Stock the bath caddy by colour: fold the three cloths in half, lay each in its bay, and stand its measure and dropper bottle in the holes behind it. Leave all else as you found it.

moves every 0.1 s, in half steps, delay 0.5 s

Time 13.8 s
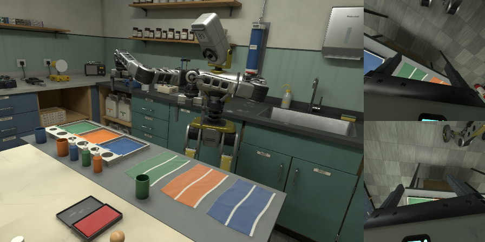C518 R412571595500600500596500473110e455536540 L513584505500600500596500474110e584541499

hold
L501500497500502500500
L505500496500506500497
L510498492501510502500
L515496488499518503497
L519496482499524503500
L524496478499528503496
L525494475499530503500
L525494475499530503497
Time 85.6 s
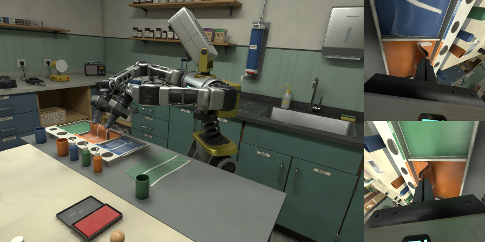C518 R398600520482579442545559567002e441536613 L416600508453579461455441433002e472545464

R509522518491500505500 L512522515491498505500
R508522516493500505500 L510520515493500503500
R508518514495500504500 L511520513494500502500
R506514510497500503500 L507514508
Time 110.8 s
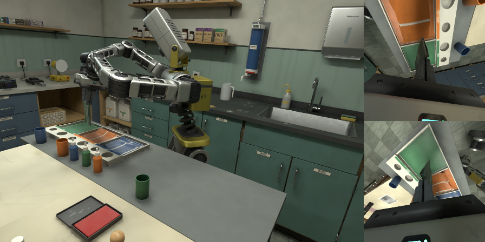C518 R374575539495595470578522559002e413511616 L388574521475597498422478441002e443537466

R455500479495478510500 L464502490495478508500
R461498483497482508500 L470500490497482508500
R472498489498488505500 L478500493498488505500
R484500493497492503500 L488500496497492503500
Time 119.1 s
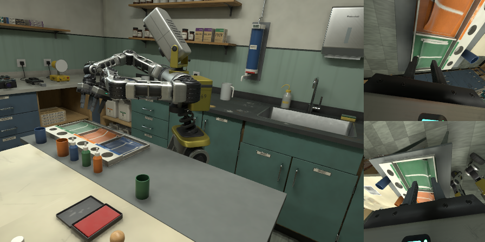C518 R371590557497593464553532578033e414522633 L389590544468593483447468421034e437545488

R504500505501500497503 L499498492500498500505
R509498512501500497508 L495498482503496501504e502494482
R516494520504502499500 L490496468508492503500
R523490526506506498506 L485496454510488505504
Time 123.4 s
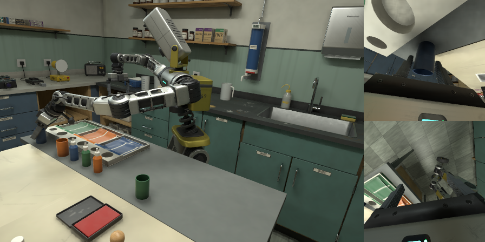C518 R407577597505600493575501566109e439528663 L342606491443582496508500400056e442560472

hold
L500500500500500500495
hold
hold
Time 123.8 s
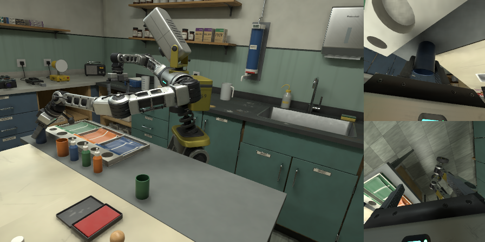C518 R407577597505600493575501566109e439528663 L342606491443582496508500400046e442560472

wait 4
L500492500
L499482498
L499468498
L504460500
L521456505e507478469
L538458509
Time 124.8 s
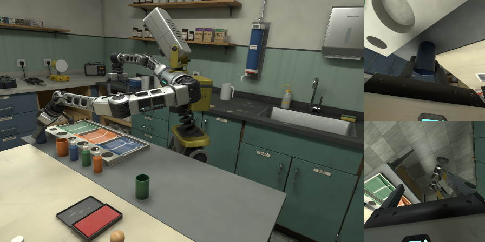C518 R407577597505600493575501566109e439528663 L342606491443582496507500400043e442559472

L552470508
L558484501
L561494491501498497500
L561498485
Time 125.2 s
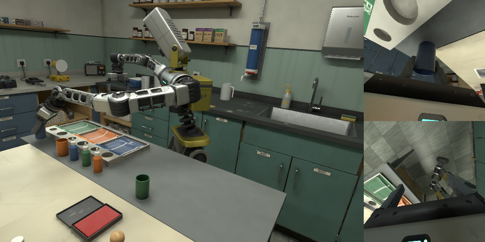C518 R407577597505600493575501566109e439528663 L343598491442582495508500400043e443556468

L560500483502496499500
R500500500502500499500 L562500483500496500500
L564500482e540500453
L567502479499498498500e542498454
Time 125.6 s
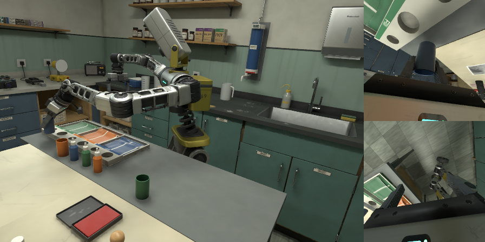C518 R407577597505600493575501566109e439528663 L355593491443582495508500400043e448556457

L567502479501496497500e543500456
L565500479
L565498479500496500500
L565498479
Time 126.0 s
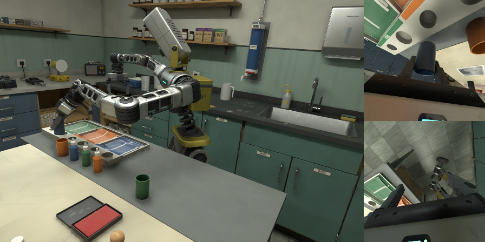C518 R407577597506600494575500566109e439528663 L368593488442582494510500401043e456557447

L563500480500496500500
L560500479
L560502477499498498500
L561502474
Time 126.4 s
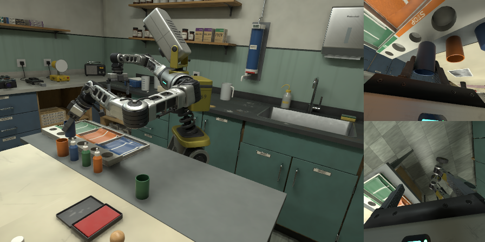C518 R407577597506600494575500566109e439528663 L382593483443582493513500401043e466557438

L561500468500498500500
L559502464502496499500
L558502462
L556502461499498498500
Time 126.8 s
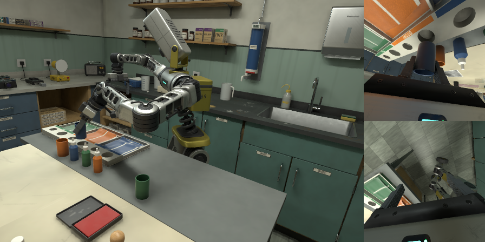C518 R407577597506600494575500566109e439528663 L396593478443582491515500401043e476557431

L555504459499498498500e572480481
L553504460500496500500e575478484
L549504462
L546508465500498500500
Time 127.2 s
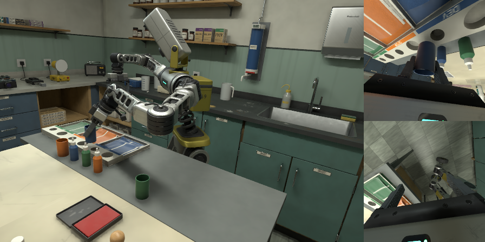C518 R407577597506600494575500566109e439528663 L409593471443582491517501401043e490556425

L539516472
L531520480
L520522486
L512518491
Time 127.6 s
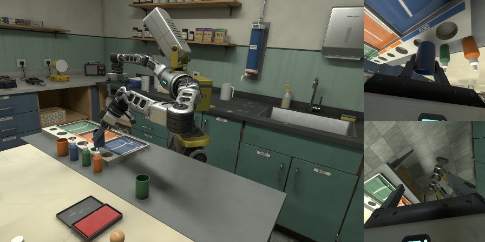C518 R407577597506600494575500566109e439528663 L420594463443582489519500402043e506552422

L505510496
hold
hold
L500500500500498500500
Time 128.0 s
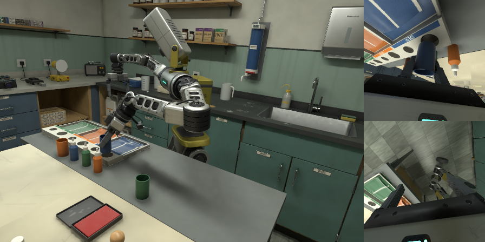C518 R407577597506600494575500566109e439528663 L427597458444582489519500402043e516550421

L501502502
L501504504
L501506504
L499508503
L498510501
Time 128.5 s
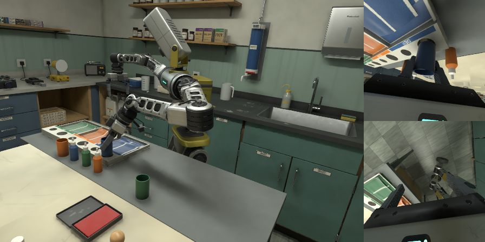C518 R407577597506600494575500566109e439528663 L427599457444582489519500402043e517550421

L500510500
L500508500
L500504500
L500502500
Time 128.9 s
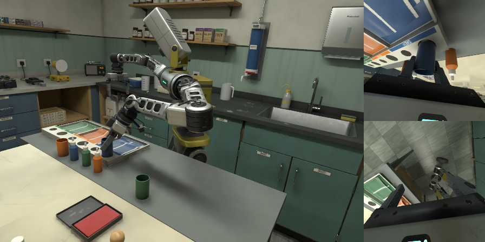C518 R407577597506600494575500566109e439528663 L428600458444582489520500402043e516550421

hold
hold
L500502500
L500506500
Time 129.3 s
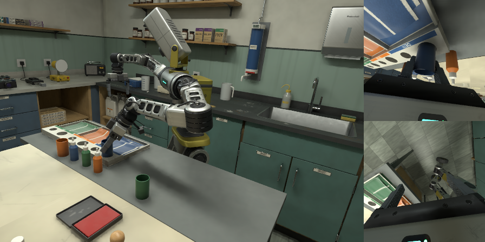C518 R407577597506600494575500566109e439528663 L427602458444582489520500402043e516551421

L500510500
L500512500
L500514500
L500514500
L500510500
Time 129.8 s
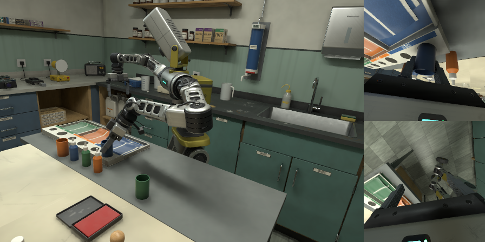C518 R407577597506600494575500566109e439528663 L427602458444582489520500402043e516551421

L500506500
hold
hold
L502506499502500499515
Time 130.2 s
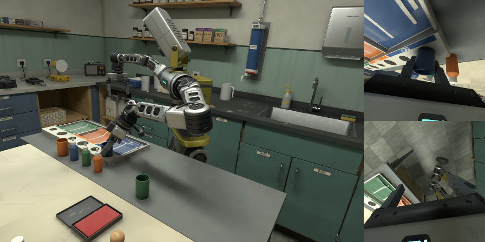C518 R407577597506600494575500566109e439528663 L427605458444582489520500402043e516552422

hold
hold
L500500500500500500500
hold
L498498501
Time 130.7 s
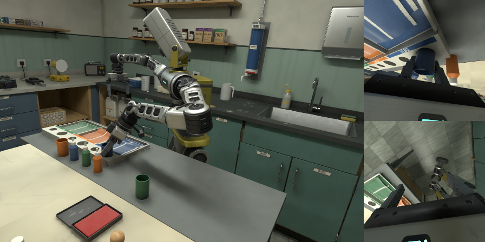C518 R407577597506600494575500566109e439528663 L427605458443582489520500402043e516552422

hold
hold
hold
L503492501
L503482503499500498504
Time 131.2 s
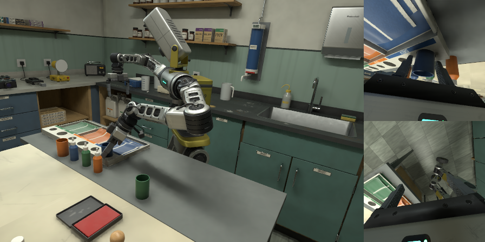C518 R407577597506600494575500566109e439528663 L428606458444582489520500402058e516552422

L508466503
L513456501501500497500
L521450494501498497500
L529448487500494496500
L537454475500490496500
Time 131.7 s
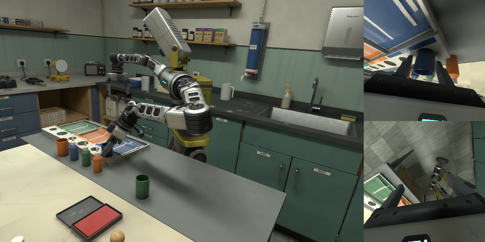C518 R407577597506600494575500566109e439528663 L428604458444582489520500402062e516551422

L546464463502488495505
L547480456502486495500
L549492455502484495497
L548500453502486495500
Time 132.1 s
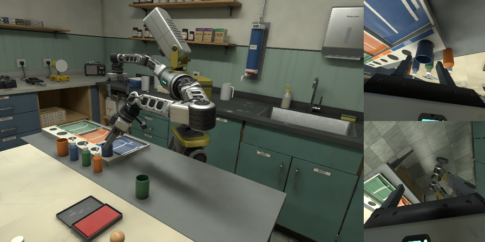C518 R407577597506600494575500566109e439528663 L432594457446583488522500402062e520547422

L550500451502486495500e568482525
L553500448502484495500
L553500448502484495500
L552502446502486495500
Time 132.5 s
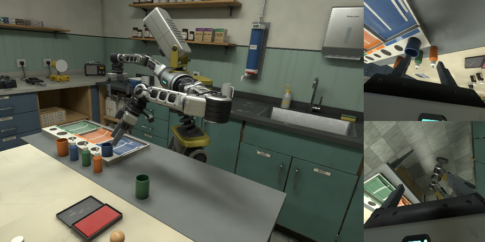C518 R407577597506600494575500566109e439528663 L442589449451585484532501405065e534542424

L551502444500486496500
L550502442500484496500
L547502443502484495500
L543500445502486495500e531496525
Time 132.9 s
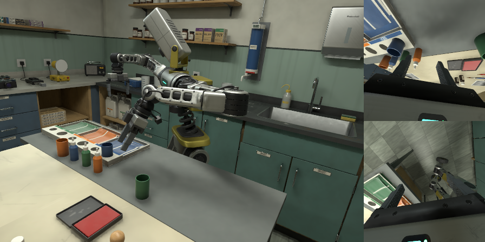C518 R407577597506600494575500566109e439528663 L453588438455587480542501409065e548537431

L543500445502486495504
L539500444502486495500
L533506447501486497500
L530520444501486497500
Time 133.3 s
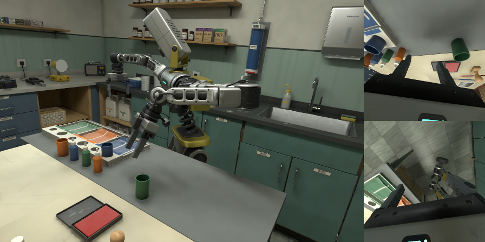C518 R407577597506600494575500566109e439528663 L464589426461589477551501414065e557533438

L525534443499488498500
R500500500 L516546453500490500500
L506552470500494500500
L498552484498496501503
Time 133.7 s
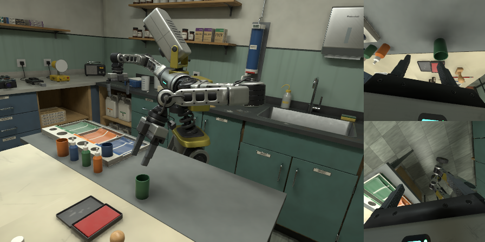C518 R407577597506600494575500566109e439528663 L472589414466590475560500420069e561532442

L495550491e485512484
L495538498500500500494
L494524500
L498512501
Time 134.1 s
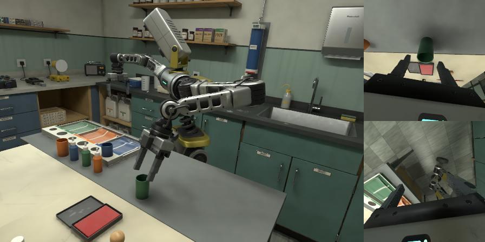C518 R407577597506600494575500566109e439528663 L476598405468591473565501424069e560532441

hold
L500500500
hold
hold
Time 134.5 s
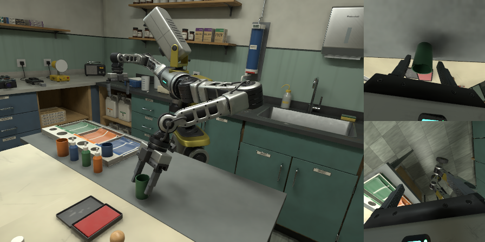C518 R407577597506600494575500566109e439527663 L475607403468591472566500425066e558534438

hold
L500500500500500500495
hold
L500500500500500500495
hold
L500500500500500500497
hold
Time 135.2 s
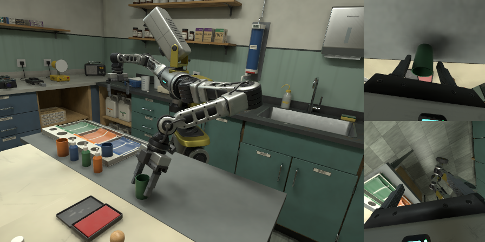C518 R407577597506600494575500566109e439527663 L474607404468591472566500425066e557534438

L500500500500500500495
hold
L500500500500500500495
hold
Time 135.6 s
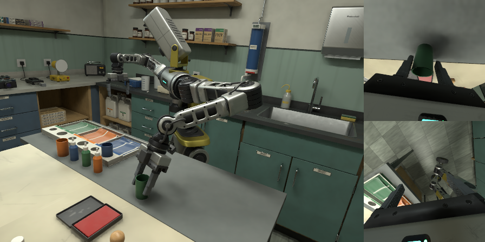C518 R407577597506600494575500566109e439527663 L474607404468591472566500425052e557534438

L500500500500500500495
hold
hold
hold
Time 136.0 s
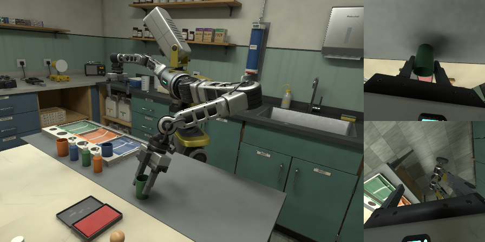C518 R407577597506600494575500566109e439527663 L474607404468591472566500425043e557534438

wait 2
L500492500
L500480500
L499464503
L495452508500502500500
L483446524500506500500
L471446541500508500500
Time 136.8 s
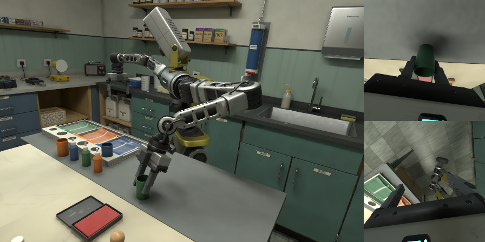C518 R407577597506600494575500566109e439527663 L474607404468591472566500425043e558534438

L464456552500508500500
L461468556500508500500e483512485
L460476556500510500500
L458480559500510500500
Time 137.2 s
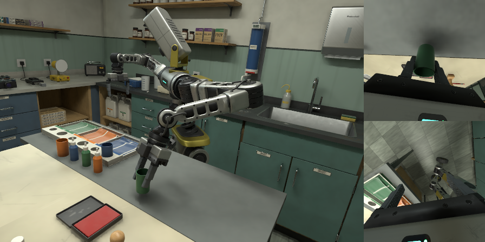C518 R407577597506600494575500566109e439527663 L474599405468591473565500424043e559533439

L455482562500510500500
L454484563500510500500
L452486564502510499500
L450488564502510499500
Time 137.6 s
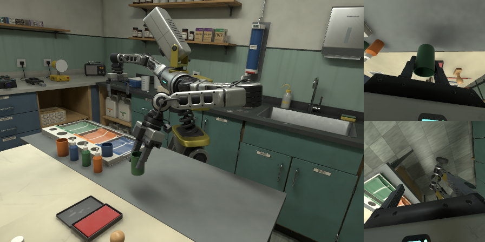C518 R407577597506600494575500566109e439528663 L466590416466591474560500420043e555535436

L447492563500510500500
L445494562500510500500
L444494560501510502500
L442496556501510502500
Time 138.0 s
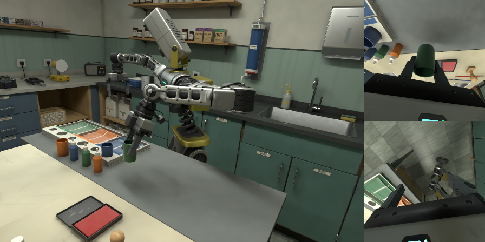C518 R407577597506600494575500566109e439528663 L457586429465591477554500416043e546538430

L444498554500510500500
L443500552500510500500e407520493
L440500551500512500500e408514501
L440500549500512500500e410514507
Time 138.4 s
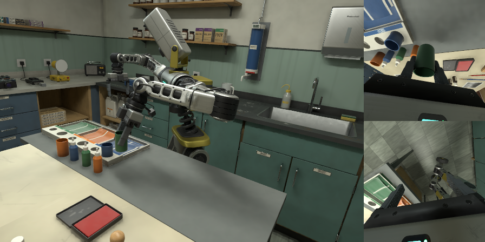C518 R407577597506600494575500566109e439528663 L445584443463591480548500412043e528543423

L438502550501512502500
L437504548501512502500
L436504546500512500500
L436504544500512500500
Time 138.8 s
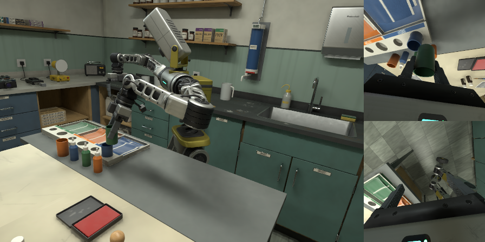C518 R407577597506600494575500566109e439527663 L433584454462591483541500409043e508548421

L436504544500512500500
L436504544501512502500
L436504546501512502500
L434504545499512503500
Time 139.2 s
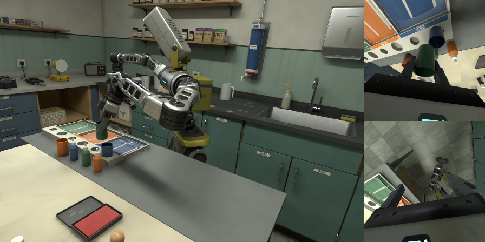C518 R407577597506600494575500566109e439527663 L419585464460591486533500406043e490552424

L434506545498512501500e439496536
L436508546500512500500
L434506547501510502500
L434508547501510502500
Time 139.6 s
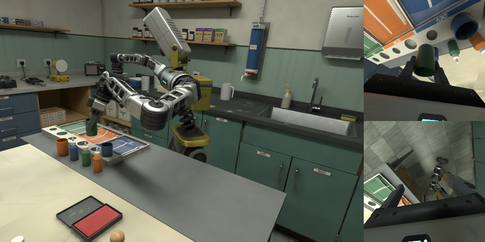C518 R407577597506600494575500566109e439527663 L406586474459591490525500403043e476554431

L433512547500510500500
L432514546500508500500
L434516545501508502500
L437518542501510502500
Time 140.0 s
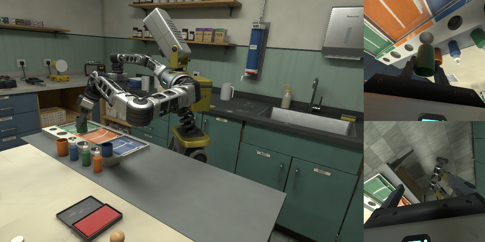C518 R407577597506600494575500566109e439528663 L392587484459591493516500401043e463554439

L440520540501510502500
L444524539501508502500
L453530533500506500500
L463532525
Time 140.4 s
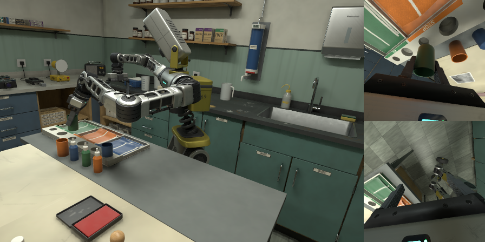C518 R407577597506600494575500566109e439528663 L377590493459591496510500400043e452555451

L476526516
L486518508
L494510502
hold
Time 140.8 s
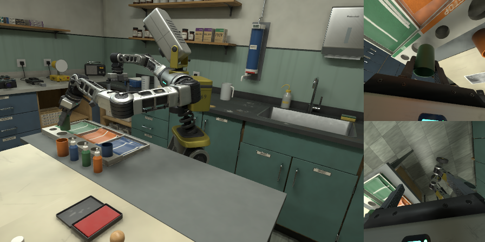C518 R407577597506600494575500566109e439528663 L365595502458591499503500400043e445556463

hold
hold
hold
L501500502
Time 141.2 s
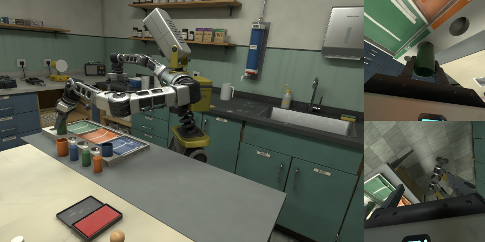C518 R407577597506600494575500566109e439528663 L360599505458591499502500400043e443557467

L499502503
L499504503
L500506500
L500506500
L500506500
L500506500
L500506500
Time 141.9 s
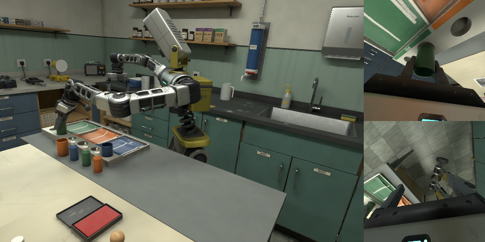C518 R407577597506600494575500566109e439528663 L360600505458591499502500400043e443557467

hold
hold
hold
L502502499
